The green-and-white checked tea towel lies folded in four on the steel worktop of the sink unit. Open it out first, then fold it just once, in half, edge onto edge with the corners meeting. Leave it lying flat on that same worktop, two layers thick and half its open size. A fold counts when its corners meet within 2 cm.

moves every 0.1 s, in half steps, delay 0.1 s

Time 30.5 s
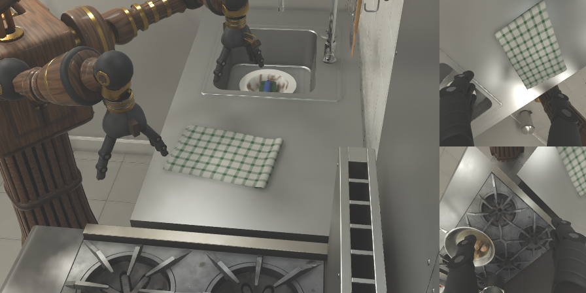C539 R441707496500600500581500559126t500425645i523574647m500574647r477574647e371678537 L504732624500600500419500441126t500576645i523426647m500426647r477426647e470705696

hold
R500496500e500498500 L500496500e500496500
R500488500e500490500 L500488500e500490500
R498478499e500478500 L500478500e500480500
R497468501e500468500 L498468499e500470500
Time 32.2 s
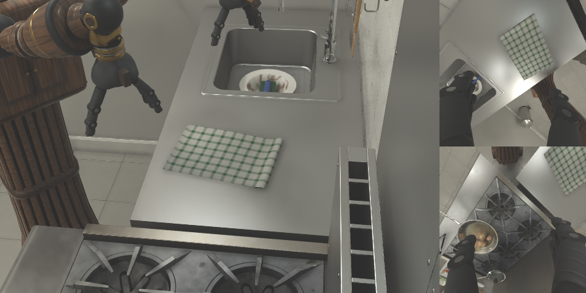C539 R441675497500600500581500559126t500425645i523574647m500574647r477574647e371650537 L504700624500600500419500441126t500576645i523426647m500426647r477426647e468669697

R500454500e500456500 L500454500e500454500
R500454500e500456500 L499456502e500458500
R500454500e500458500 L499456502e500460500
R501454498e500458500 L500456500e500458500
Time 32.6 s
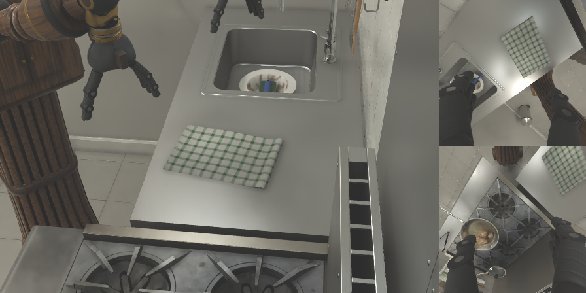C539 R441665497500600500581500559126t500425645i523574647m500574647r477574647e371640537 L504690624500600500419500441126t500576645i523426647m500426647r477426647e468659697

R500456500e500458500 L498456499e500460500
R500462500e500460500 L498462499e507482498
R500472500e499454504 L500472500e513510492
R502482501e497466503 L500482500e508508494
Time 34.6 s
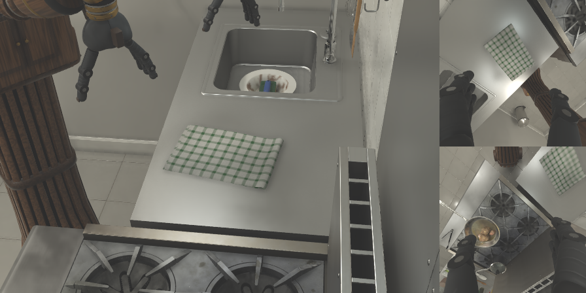C539 R441655496500600500581500559126t500425645i523574647m500574647r477574647e371627537 L499689613489598487415484451126t500576645i523426647m500426647r477426647e473665692

L470540450479510514500
L466540449476510517500
L465540447473508519500
L464540442472506521500
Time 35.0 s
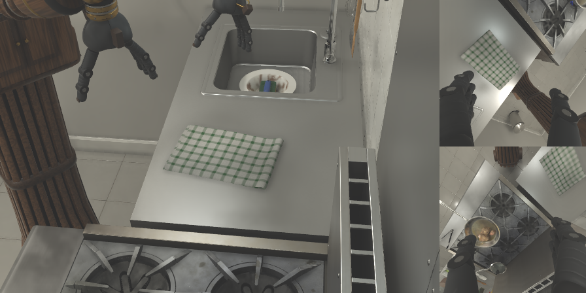C539 R441655496500600500581500559126t500425645i523574647m500574647r477574647e371626537 L492699601475593473414466462126t500576645i523426647m500426647r477426647e473667692

L463540440470504522500
L463540440467502523500
L462538442467498523500
L460534441467494525500
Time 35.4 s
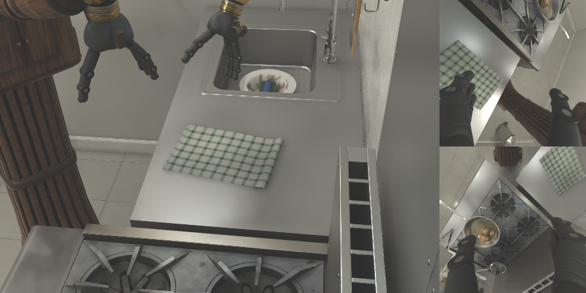C539 R441655496500600500581500559126t500425645i523574647m500574647r477574647e371626537 L484708587459579454421444474126t500576645i523426647m500426647r477426647e473672692

L461532444465490524500
L467532447465486524500
L475532452469482526500
L483532455469478526500
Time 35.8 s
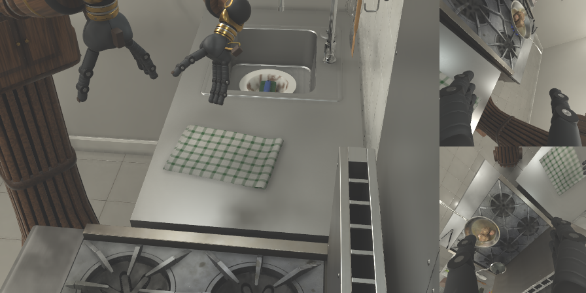C539 R441655496500600500581500559126t500425645i523574647m500574647r477574647e371626537 L476714575451555433436425485126t500576645i523426647m500426647r477426647e470682692

L489534461471472526500
R498498499 L497536470475466526500
R497498501 L505538478477462526500
L514538483481458527500
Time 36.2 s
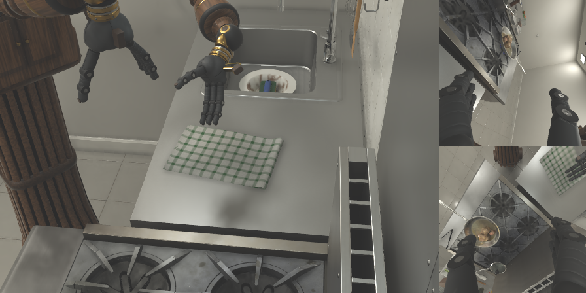C539 R441655496500600500581500559126t500425645i523574647m500574647r477574647e371625537 L475722566460530413455411490126t500576645i523426647m500426647r477426647e465694695

L525532487484454531500
L535520488485450535500
R497498501 L544508489487450542500
L550496487487450548500
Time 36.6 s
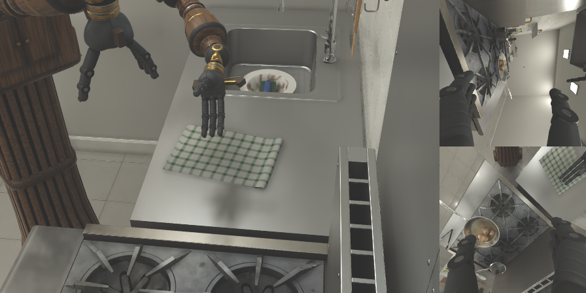C539 R441655497500600500581500559126t500425645i523574647m500574647r477574647e371625537 L482727564489511401483402491126t500576645i523426647m500426647r477426647e457704698

L557488487486450556500
L558486489486450563500
R499500497 L554492496486454565500
L546504500487456567500
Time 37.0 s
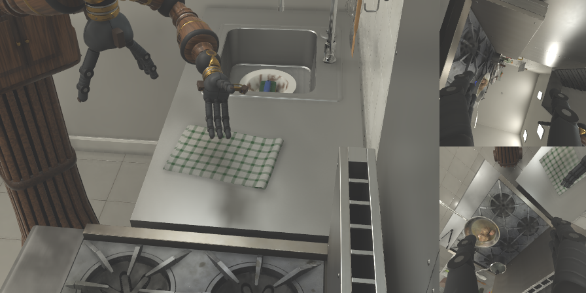C539 R441655496500600500581500559126t500425645i523574647m500574647r477574647e371624538 L495725561523504403529404503126t500576645i523426647m500426647r477426647e451712697

R497498503 L538518506493458567500
R501496504e506522496 L532532510497460568500
Re506522496 L524542512502466559500
R503502499 L516548509509470551500
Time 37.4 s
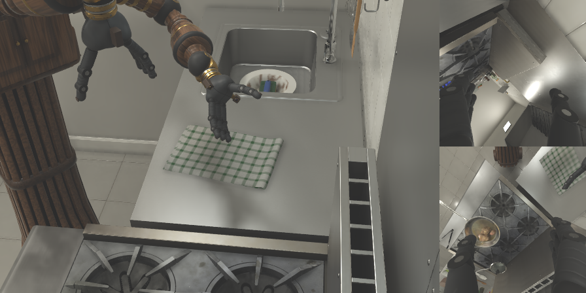C539 R440655497500600500581500559126t500425645i523574647m500574647r477574647e371625537 L504731563546517413568429521126t500576645i523426647m500426647r477426647e448718694

L511550512513474544500
R499500502 L505552516519478538500
L502552521525484533500
L498552525529488526500
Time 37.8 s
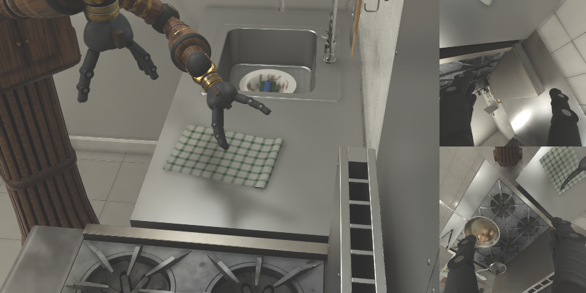C539 R441655496500600500581500559126t500425645i523574647m500574647r477574647e371626537 L506743566551543426582451529126t500576645i523426647m500426647r477426647e446723690

L500550527534492519500
Re501504498 L501548530535496515500
L502542534537500514500
L499538537537504514500
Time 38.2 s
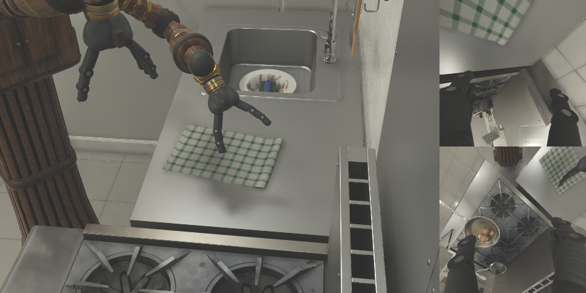C539 R441655496500600500581500559126t500425645i523574647m500574647r477574647e371625537 L506755573547567442588457521126t500576645i523426647m500426647r477426647e447725686

L495534536536506514500
L490530537536508514500
L488524536534510513500
L485520533531512514500
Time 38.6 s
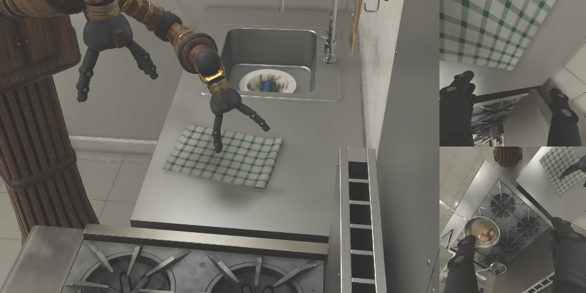C539 R441655496500600500581500559126t500425645i523574647m500574647r477574647e371625537 L504763581536585461593463505126t500576645i523426647m500426647r477426647e449726682

L484516531529512515500
L484512531525512514500
L482508530523512514500
L480506529522512516500
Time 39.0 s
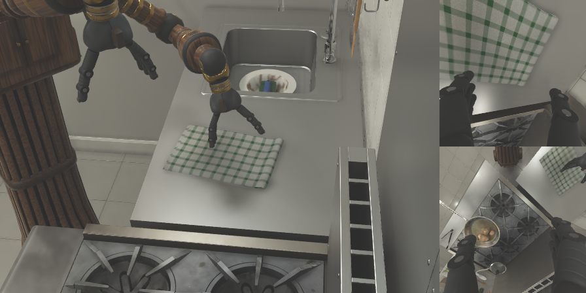C539 R441655496500600500581500559126t500425645i523574647m500574647r477574647e371625537 L501767589524594476596473489126t500576645i523426647m500426647r477426647e450726679

L481504526520512515500
L483502522517512514500
L485500520515512511500
L486496519513510511500
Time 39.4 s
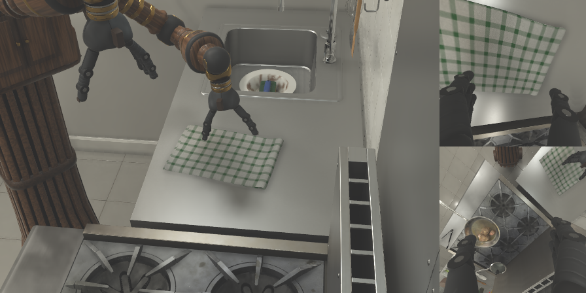C539 R441655496500600500581500559126t500425645i523574647m500574647r477574647e371625537 L496768594511599489596486477126t500576645i523426647m500426647r477426647e451726677

L486496517511508510500
L487498515511508510500
L489498513510508509500
L493496510506506506500
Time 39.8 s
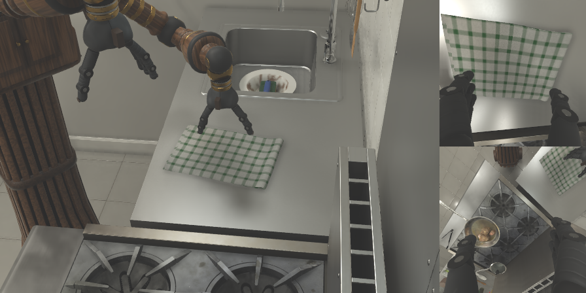C539 R441655496500600500581500559126t500425645i523574647m500574647r477574647e371625537 L493767598503600497595496470126t500576645i523426647m500426647r477426647e452727675

L493496508505504504500
L494498504503504503500
L497498503501502503500
hold
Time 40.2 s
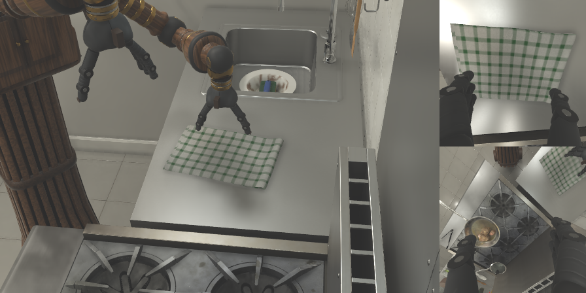C539 R441655496500600500581500559126t500425645i523574647m500574647r477574647e371625537 L492767600500600500594500466126t500576645i523426647m500426647r477426647e452726674

hold
L500506500
L500536500
L498568499
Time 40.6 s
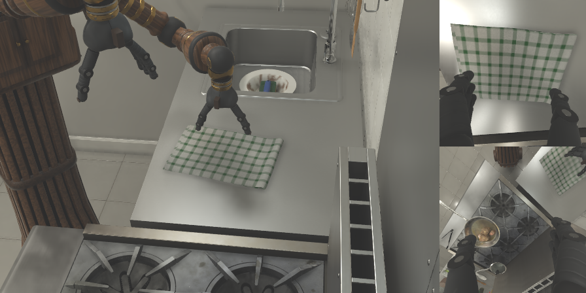C539 R441655496500600500581500559126t500425645i523574647m500574647r477574647e371625537 L492768600500600500594500467126t500576645i523426647m500426647r477426647e452727674

L498580499
L500574500
L499554502
L499530502
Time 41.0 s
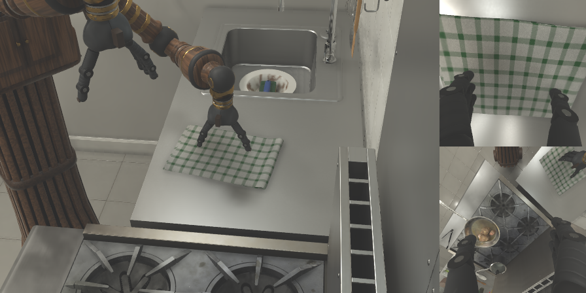C539 R441655496500600500581500559126t500425645i523574647m500574647r477574647e371625537 L492785600499600500594501467126t500576645i523426647m500426647r477426647e445733671

L500520500
L498520499
L498518499
L500516500
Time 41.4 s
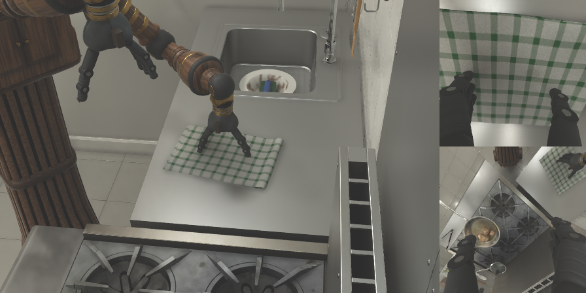C539 R441655496500600500581500559126t500425645i523574647m500574647r477574647e371625537 L492790600500600500594500467126t500576645i523426647m500426647r477426647e443735670

L499510502
L499504502
L500500500
hold
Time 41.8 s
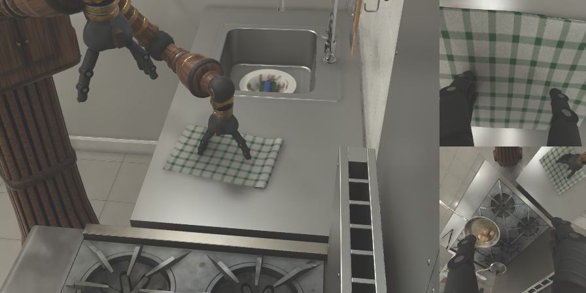C539 R441655496500600500581500559126t500425645i523574647m500574647r477574647e371625537 L492792600500600500594500467126t500576645i523426647m500426647r477426647e442736669

hold
hold
L500504500
L500508500
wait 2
